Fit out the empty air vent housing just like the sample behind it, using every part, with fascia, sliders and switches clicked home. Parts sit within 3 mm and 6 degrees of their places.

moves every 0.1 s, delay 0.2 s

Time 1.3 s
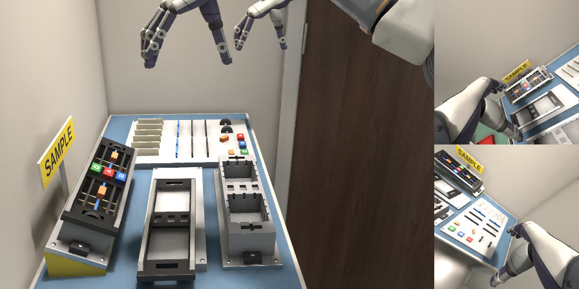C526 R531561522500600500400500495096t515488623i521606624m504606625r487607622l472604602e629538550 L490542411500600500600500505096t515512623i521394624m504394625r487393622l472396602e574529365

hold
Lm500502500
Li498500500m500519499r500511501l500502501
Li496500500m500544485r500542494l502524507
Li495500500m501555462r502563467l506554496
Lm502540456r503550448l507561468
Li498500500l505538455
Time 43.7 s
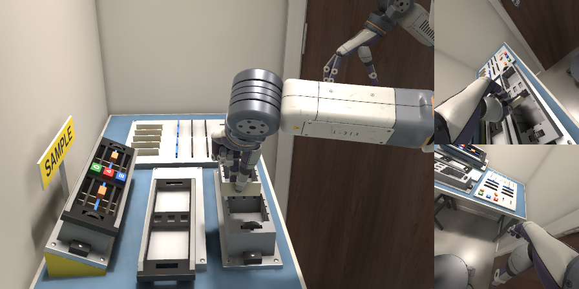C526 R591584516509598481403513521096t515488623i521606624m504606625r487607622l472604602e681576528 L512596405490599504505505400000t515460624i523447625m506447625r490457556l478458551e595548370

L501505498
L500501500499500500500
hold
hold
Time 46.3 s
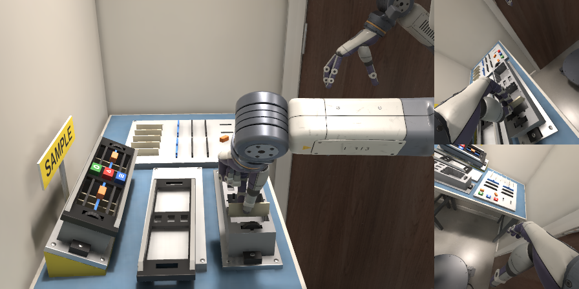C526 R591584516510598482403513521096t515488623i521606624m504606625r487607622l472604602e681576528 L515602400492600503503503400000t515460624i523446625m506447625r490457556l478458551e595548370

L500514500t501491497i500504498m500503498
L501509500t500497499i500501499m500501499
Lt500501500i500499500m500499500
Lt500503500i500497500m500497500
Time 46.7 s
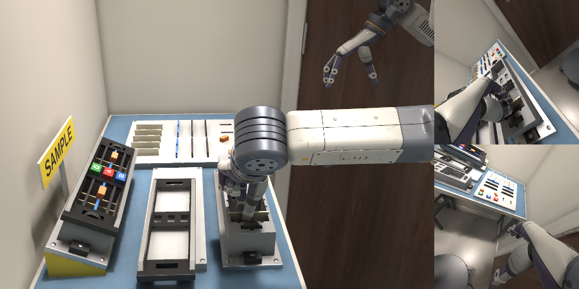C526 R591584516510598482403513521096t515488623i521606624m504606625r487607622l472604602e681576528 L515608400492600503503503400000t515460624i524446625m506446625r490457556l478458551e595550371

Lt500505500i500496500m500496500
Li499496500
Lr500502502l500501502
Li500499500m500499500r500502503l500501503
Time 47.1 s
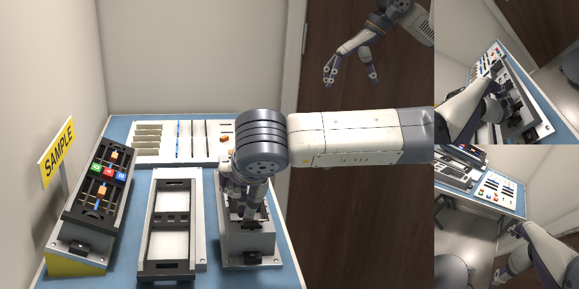C526 R591584516510598482403513521096t515488623i521606624m504606625r487607622l472604602e681576528 L515608400492600503503503400006t515464624i524443625m506443625r490457556l478458551e595550371

Ll501501502
Ll500500502
Lt500503501r500499501l500500501
hold
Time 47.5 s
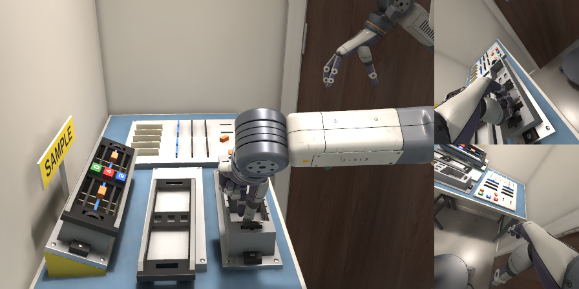C526 R591584516510598482403513521096t515488623i521606624m504606625r487607622l472604602e681576528 L515608400492600503503503400008t515464624i523441625m507441625r490459559l478460554e595550371

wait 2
L499490499
L499481501t500503500
L495479509t500502500r500500501
L490485520t500499500r500500502l500500502
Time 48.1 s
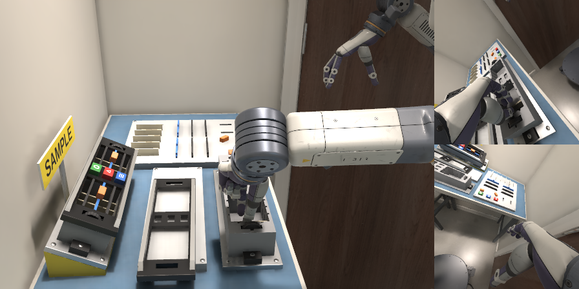C526 R591584516510598482403513521096t515488623i521606624m504606625r487607622l472604602e681576528 L515607400492600503503503400009t515465624i523441625m507441625r490459560l478460554e595550371

L482493533t500499500r500500503
L477499542500499500500r500500503
L474502548l500500502
L473502550r500500502
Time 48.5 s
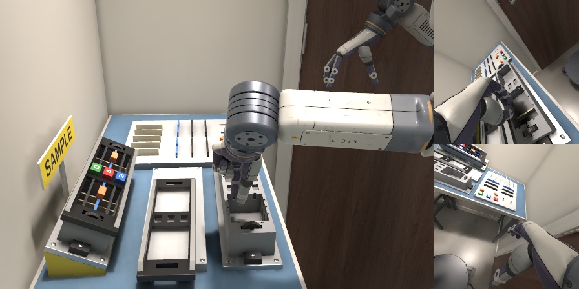C526 R592584516509598482403513521096t515488623i521606624m504606625r487607622l472604602e681576528 L511600407492600502503503400010t515466624i523441625m507441625r490459562l478460556e591549370

L473502552
L473502551m500499500r500500502l501500501
L472502552r500501501
L473502550499500501500r500501501l501501501
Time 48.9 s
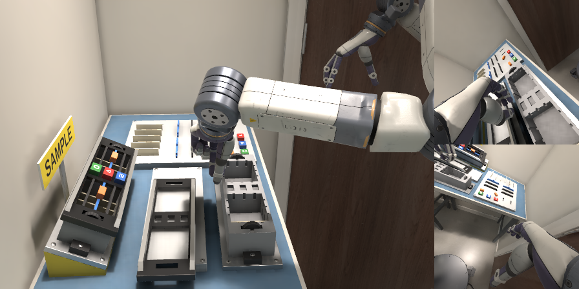C526 R591584516510598482403513521096t515488623i521606624m504606625r487607622l472604602e681576528 L501601426492600502504503400010t515466624i523441625m507441625r490459564l478460558e578554376

L473502550e464509527
L473502551
L473502551500499500500
L473502551
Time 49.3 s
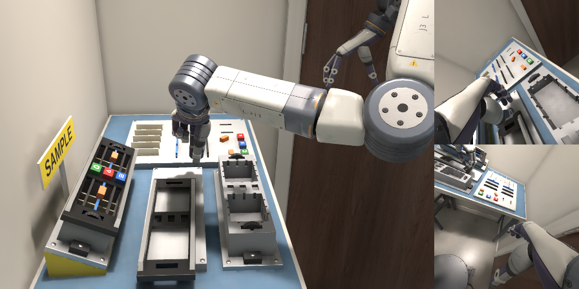C526 R591584516510598482403513521096t515488623i521606624m504606625r487607622l472604602e681576528 L490602447492600501504502400010t515466624i523441625m507440625r490460566l479460559e563557385

L473502551
L473503551500500501500
L473503551
L473502551
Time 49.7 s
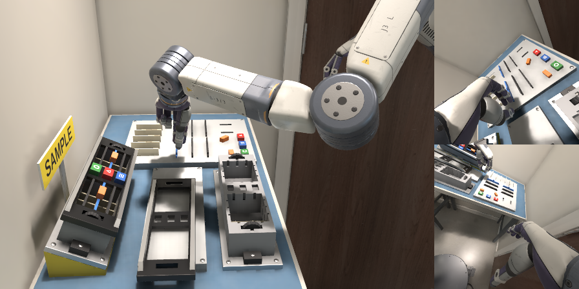C526 R591584516510598482403513521096t515488623i521606624m504606625r487607622l472604602e681576528 L479603467492600501505501400010t515466624i523441625m507440625r490460566l479461559e548559398

L472501551
L473502551500499501500
L473502551
L474503550
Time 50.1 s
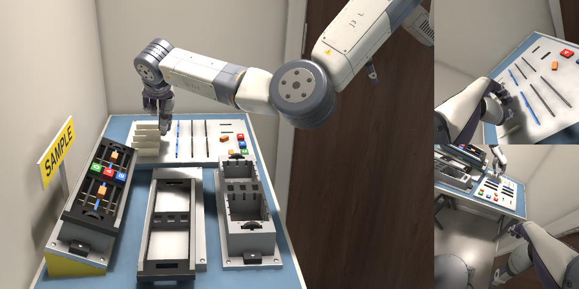C526 R591584516510598482403513521096t515488623i521606624m504606625r487607622l472604602e681576528 L468604487492600500505501400010t515466624i523441625m507440625r490460566l479461559e536558416

L477504544499500501500
L482506536
L489511523
L495517511
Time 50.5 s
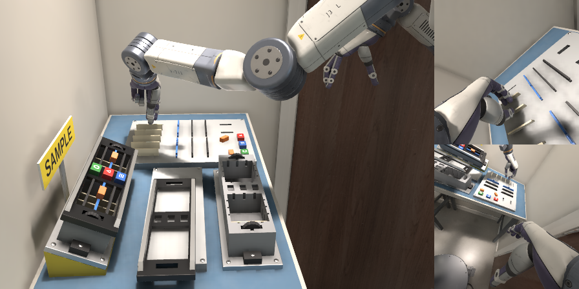C526 R591584516510598482403513521096t515488623i521606624m504606625r487607622l472604602e681576528 L458606507492600500505500400010t515466624i523441625m507440625r490460566l479461559e527553438

L499519502
L500517501
L500510500
L500504500
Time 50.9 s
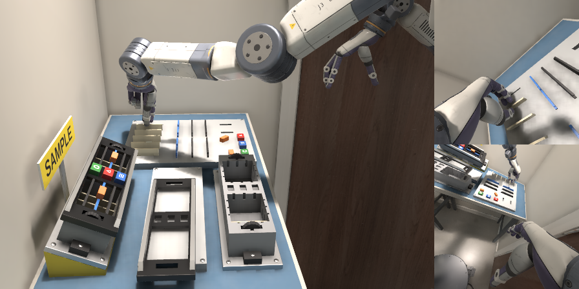C526 R591584516510598482403513521096t515488623i521606624m504606625r487607622l472604602e681576528 L455611513491600499505500400010t515466624i523441625m507440625r490460566l479461559e525549448

hold
Lt500495500i500505500m500504500
hold
Lt500495500i500505500m500504500
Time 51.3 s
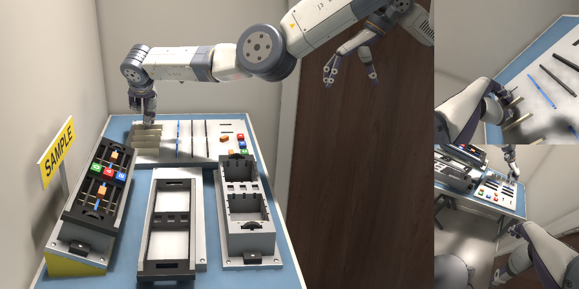C526 R591584516510598482403513521096t515488623i521606624m504606625r487607622l472604602e681576528 L455614513491600499505500400010t515466624i523441625m507440625r490460566l479461559e526549449

Lt500495500i500505500m500504500
Lt500499500i500501500m500504501
Lt500500499m500505500
Lt501493498i499504499m500501499
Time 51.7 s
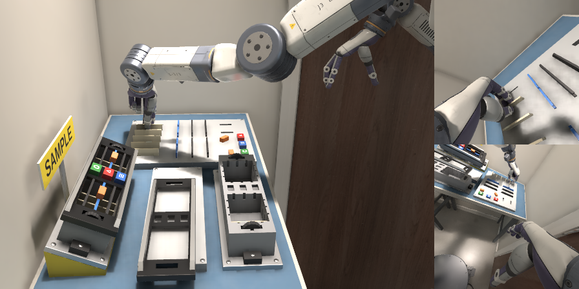C526 R591584516510598482403513521096t515488623i521606624m504606625r487607622l472604602e681576528 L455614513491600499505500400001t515461625i524446626m507445625r490460566l479461559e526549449

Lt501487496i499506498m499502498r500500498l500500498
Lt501483495i498508497m499503497r500500497
Lt501486495m499505497l501500497
Lr500500497
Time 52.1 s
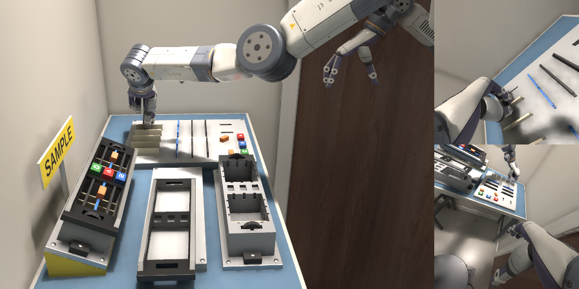C526 R591584516510598482403513521096t515488623i521606624m504606625r487607622l472604602e681576528 L455614513491600499505500400000t515460624i524447626m506446625r490460565l479461558e526549449

Lm500506497r500500497l501499498
Lr500500497l500500498
hold
L500495500r500500497l500500498
L500487500
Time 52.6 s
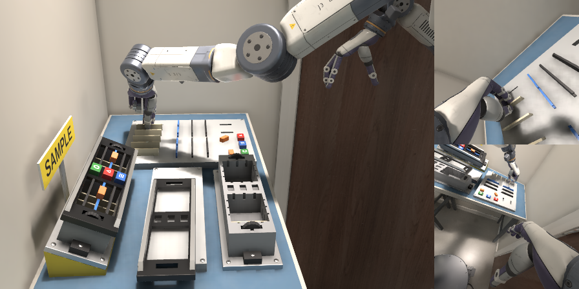C526 R591584516510598482403513521096t515488623i521606624m504606625r487607622l472604602e681576528 L455614513491600499505500400000t515459624i523446626m507446625r490460561l479460555e526549449

L500479499
L501475498r499499498l500499498
L503475495
L506478490
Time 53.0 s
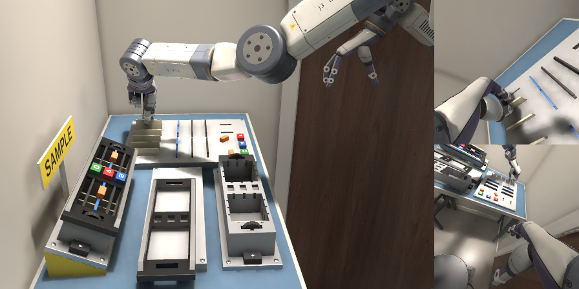C526 R591584516510598482403513521096t515488623i521606624m504606625r487607622l472604602e681576528 L455610513491600499505500400000t515459624i523447626m507446625r491460558l479460553e525550447

L508483484r500498499l500499499
L510489482
L508495485
L505499492
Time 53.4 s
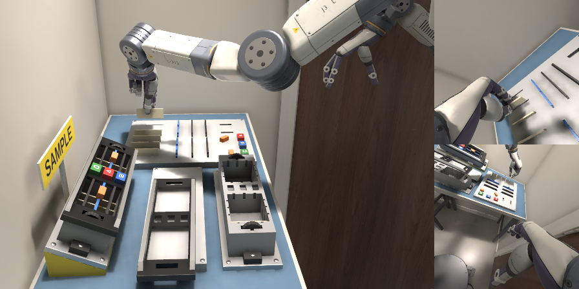C526 R591584516510598481403513521096t515488623i521606624m504606625r487607622l472604602e681576528 L457601509491600499505500400000t515459624i523447626m507446625r490459556l478459551e526551439

hold
hold
hold
hold
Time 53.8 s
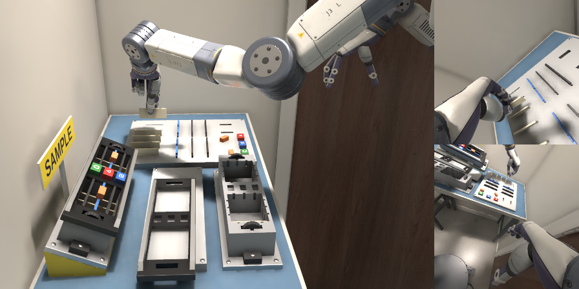C526 R591584516510598482403513521096t515488623i521606624m504606625r487607622l472604602e681576528 L459599505491600499505500400000t515460624i523447626m507446625r490457556l478458551e527553434

L505499490501500500500
L511499480
L518499467e516512465
L523499460
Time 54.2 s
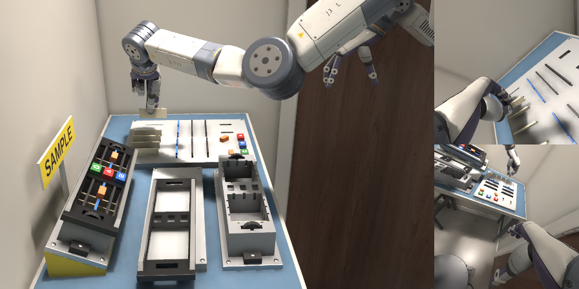C526 R591584516510598482403513521096t515488623i521606624m504606625r487607622l472604602e681576528 L459599504491600500505500400000t515459624i523447626m507446625r490457556l478458551e528553433

L527499452
L529499448501500499500
L529499446
L530499447
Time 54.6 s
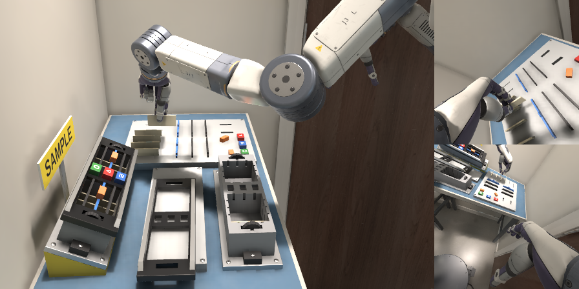C526 R591584516510598481403513521096t515488623i521606624m504606625r487607622l472604602e681576528 L468599489490600500506501400000t515459624i523447626m507446625r490457556l478458551e535557417

L530499447500501500500
L530499447e539501461
L530499446501500500500
L530499447
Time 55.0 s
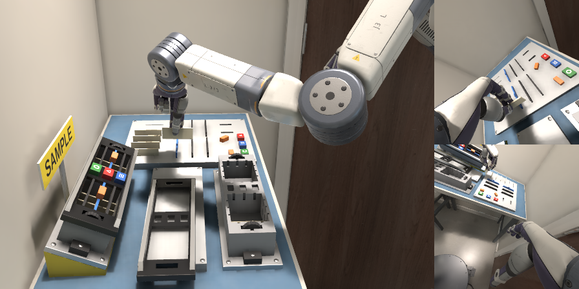C526 R591584516509598481403513521096t515488623i521606624m504606625r487607622l472604602e681576528 L480598468491600501505502400000t515459624i523447626m507446625r490457556l478458551e548558397

L530499447
L530499446500500499500
L530499446
L530499447
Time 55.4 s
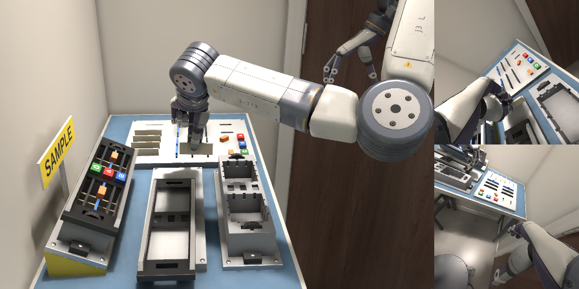C526 R591584516509598481403513521096t515488623i521606624m504606625r487607622l472604602e681576528 L491597447490599503505503400000t515459624i523447626m507446625r490457556l478458551e565557383

L530499448501501500500
L530499447
L528499450
L525500456500500499500
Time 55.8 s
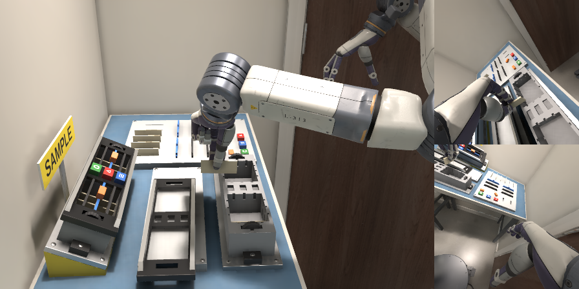C526 R591584516509598481403513521096t515488623i521606624m504606625r487607622l472604602e681576528 L503597426490599503505504400000t515459624i523447626m507446625r490457556l478458551e582553374

L518507467
L511513479
L505511490
hold
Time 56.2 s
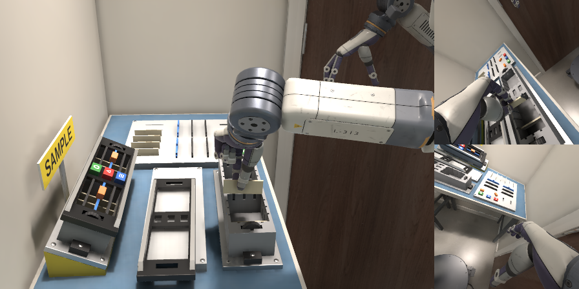C526 R592584516509598482403513521096t515488623i521606624m504606625r487607622l472604602e681576528 L513597408490599504505505400000t515459624i523447626m507446625r490457556l478458551e595549370

L500501500t502488496
hold
hold
hold
hold
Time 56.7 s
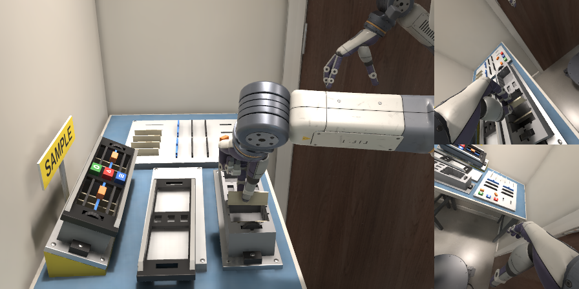C526 R591584516510598482403513521096t515488623i521606624m504606625r487607622l472604602e681576528 L515600405491599504505505400000t515460624i523447626m507446625r490457556l478458551e596550371

L500500500499498502500
L500500500499497504500
L501500500499498504500
L501501500500499503500
L500502500
L500503500500500501500
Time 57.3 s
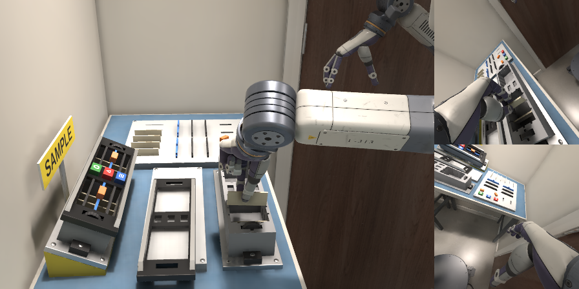C526 R591584516510598482403513521096t515488623i521606624m504606625r487607622l472604602e681576528 L515600405487599503507504400000t515460624i523447626m507446625r490457556l478458551e599550371

L501503500
L502503500
L501503500500500498500
L500503500500500496500
